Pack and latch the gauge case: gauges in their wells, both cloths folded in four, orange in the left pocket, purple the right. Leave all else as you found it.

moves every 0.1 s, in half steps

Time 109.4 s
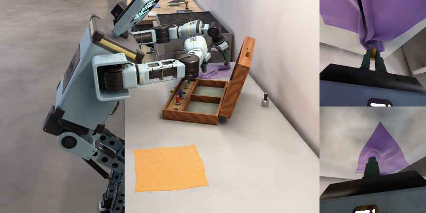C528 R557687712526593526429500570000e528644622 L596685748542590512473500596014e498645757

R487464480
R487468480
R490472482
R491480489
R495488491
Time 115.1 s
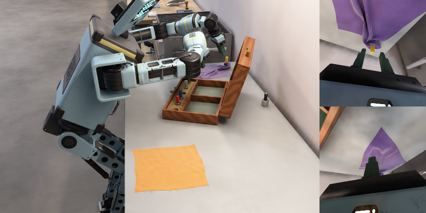C528 R554679707526593526429500571000e529640617 L588674745536593510474500596040e496640761

L489500521500496500500 B500500491
L486500526500496500500 B500499489
L483500532500496500500 B500499487
L481500538500494500500 B501500485
L480500542500492502500e481496532 B501500483
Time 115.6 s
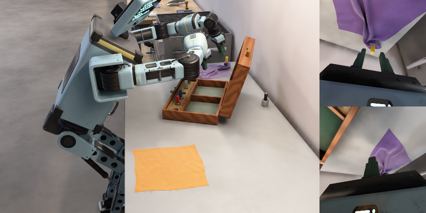C528 R557679699528593525433500574000e527640612 L588674745537593510474500596040e497642764

Re500492500 L477502547500492502500 B500499481
L475500551500492500500 B500499480
L471498550500492500500 B500499479
L470502554500492500500 B501500478
L472502557500490500500 B501500477
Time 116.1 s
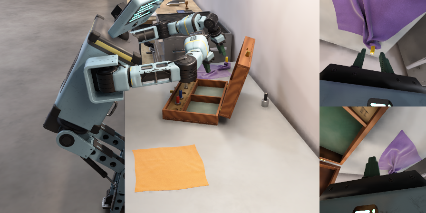C528 R560679688530593523439500579000e523639603 L588674745536593510474500597040e499642769

L472500559500490500500 B501499477
L470500556500490500500 B500499477
L470500556500492500500 B500499477
L470500556500492502500 B500499477
L472500555500490502500e471494536 B501499478
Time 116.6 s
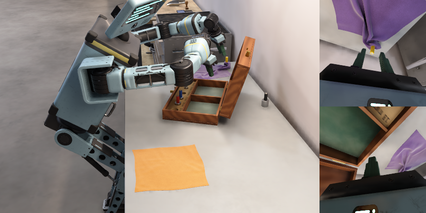C528 R562679676531593520445500584000e518639593 L588674745536593510474500597040e501644772

L475500551500490500500 B501500478
L475500549500492500500 B500500480
L475500547500494500500 B500499481
L478500541500494500500 B500499483
L481500534500494500500 B500499485
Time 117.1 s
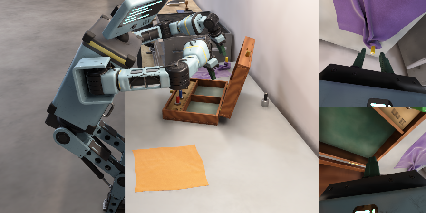C528 R563679663533593518452500588000e513639585 L588674745536593510474500597040e503644774

L483500532500494500500 B501500487
L486500528500496500500 B501500489
L491500523 B500500491
L492500515500498502500 B500500493
L495500509 B500500496
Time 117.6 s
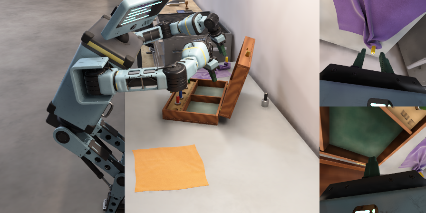C528 R564679658533593516456500590000e511639581 L588674744536593509474500597040e503644775

L499502504500498500500
L500500502
hold
hold
hold
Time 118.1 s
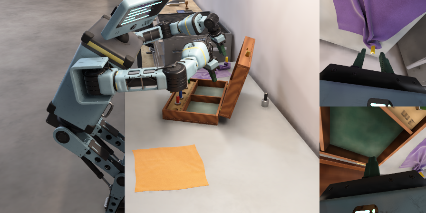C528 R564679658533593516456500590000e510639581 L588674745536593510474500597040e503644775

R495494491500502502500 L502500502498494502505e500492498
R488486482497502504500 L501500504498488502500
R482478471497504506500 L501500504495482503500
R477474464497506508500 L501504506495476505500
R475468460497506510500 L505498507493472505500
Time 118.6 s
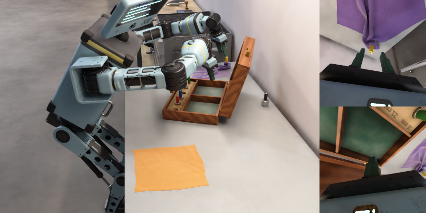C528 R559674651529595513459500591000e509636577 L589674746532594511459503591045e505643773

R473466460496506512500 L505498509493472505500
R473466460496506512500 L503500508493472505500
R474468458495506509500 L503500508493472505500
R472470456495506509500e490478470 L505500507493472505500
R472472456497506510540 L505500507493472507500
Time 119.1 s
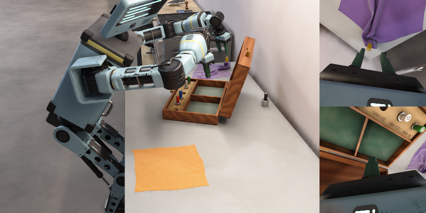C528 R552665640521597508464500593000e507631569 L590674748524596512436506577045e508642770

R472478454497508510500 L503500508493470507500
R473484450497510508500 L505502507493470505500
R475486448499512504500 L505500507493472505500
R475488448499512504500 L503498506493472505500
R475490446499512504500e478492456 L503498506493472505500
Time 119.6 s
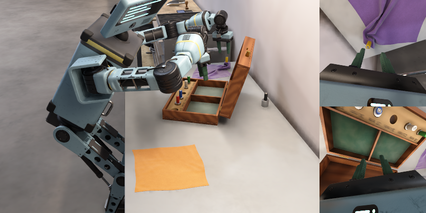C528 R545661626517598505474500596040e503629559 L591674750515598511417506556045e511641765

R475492446499512504500 L505500509493472505500e510492485
R475494446499512504500 L503500506493472505500
R475492446499510504500 L503496505493470505500
R475496446499510504500 L503502505493470505500
R475494446499512504500e468488457 L505500505493472505500
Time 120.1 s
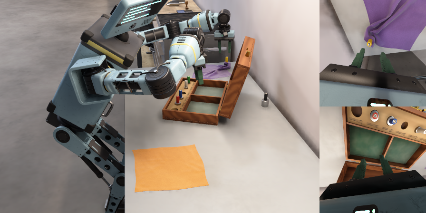C528 R539659611514599503484499599040e496629546 L592674752507599507405505531045e514640761

R475494446497512504500e462476456 L503500506493472505500
R475492446499512504500e463482460 L501502504493472505500
R475496446499512504500 L501504504493472507500
R475494446499510504500 L504502503493472505500
R479494451499510504500 L507510507495478503500
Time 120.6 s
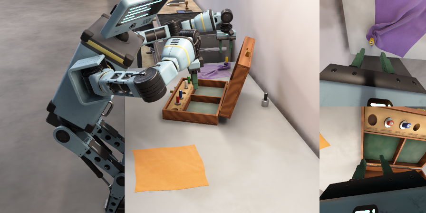C528 R532657596511599501495500600040e486626535 L593674753501600501400501504045e517638755

R482494459499508504500 L509520511495486503500
R486496470500506502500 L509524511498492502500
R489498478498504502500 L507526507
R493500489 L504516503
R498500498500502500500
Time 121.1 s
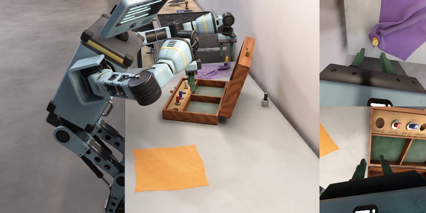C528 R529656590510600500499500600040e482627530 L595680755500600500400500499045e519639752

L500500500
hold
hold
L500508502500500500486
L498518502
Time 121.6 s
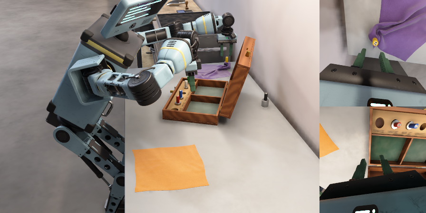C528 R529657590510600500500500600040e482627530 L595681755500600500400500499033e519640752

L498526500
L498530500
L498534500
L498536500
L498534500
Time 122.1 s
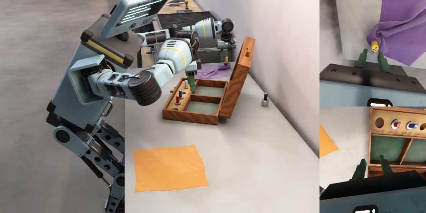C528 R529657590510600500500500600040e482627530 L594689755500600500400500499031e518645755

L498530500
L498522500
L498514500
L498508500
hold
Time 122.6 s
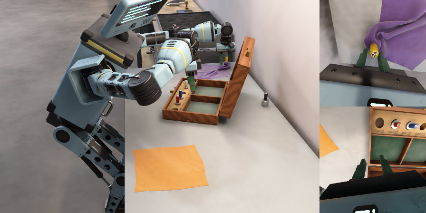C528 R529657590510600500500500600040e482627530 L594694755500600500400500499031e517648756

L500500500
L500500500500502500469
hold
L500500500500500500500
hold
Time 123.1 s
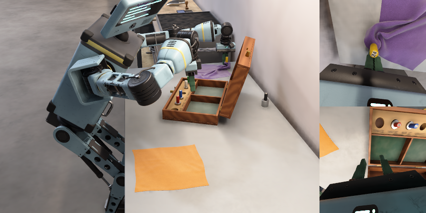C528 R529657590510600500500500600040e482627530 L594694755500600500400500500002e517648756

hold
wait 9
L500494500
L500488500
L500482498
L500478498
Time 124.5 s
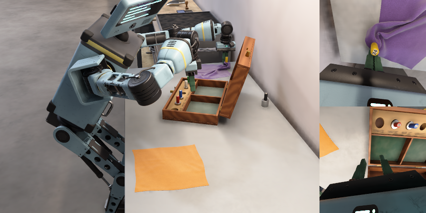C528 R529657590510600500500500600040e482627530 L594693755500600500400500500002e517647756

L501474496
L499472496
L501472496
L503472496
L501474494
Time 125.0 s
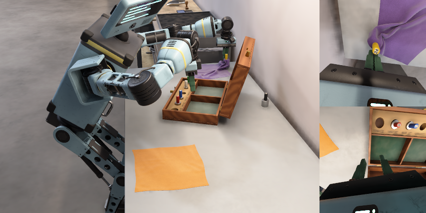C528 R529656590510600500500500600040e482627530 L594685754500600500400500500002e518644755

L501478494
L503484496
L502488498
hold
hold
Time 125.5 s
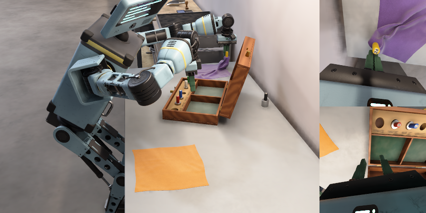C528 R529657590510600500500500600040e482627530 L594681753500600500400500500002e518641753

hold
hold
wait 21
L500500498500506500500
L500504498500512500500
L502506498500516500500
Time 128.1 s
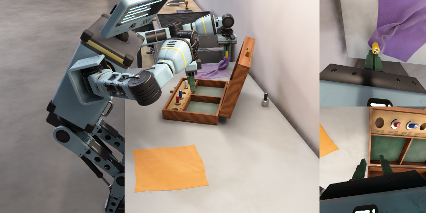C528 R529657590510600500500500600040e482627530 L594682753500600500400500504002e519642753

L502506498500520500500
L503506496498524500500
L502508498498526500500
L502508498500526500500
L503508496500526500500
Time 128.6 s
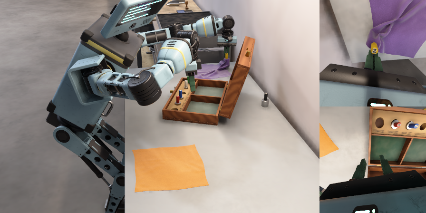C528 R529657590510600500500500600040e482627530 L595684752500600500403500526002e519643752

L503508496500524500500
L502508498500524500500e500496500
L502510498500522500500
L502512498500516500500
L497510490498510500500
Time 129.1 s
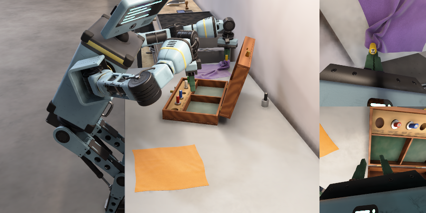C528 R529656590510600500500500600040e482627530 L596687752500600500411500545002e519643752

L492506485
L489500480500500500500
L487496476
L487496476
L487498478
